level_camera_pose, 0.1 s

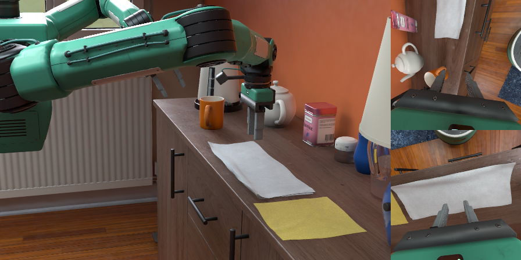R 158 402 1365, 0 100 0, -25 0 97, 38. L -61 338 1600, 46 88 10, -86 47 -21, 50. Camera 1296, 0 28 96, 100 -1 0
R540601591500600500475500597038 L485584650546588510414547479050

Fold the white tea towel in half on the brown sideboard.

R541610591500600500475500597038 L485584650546588511414547479050
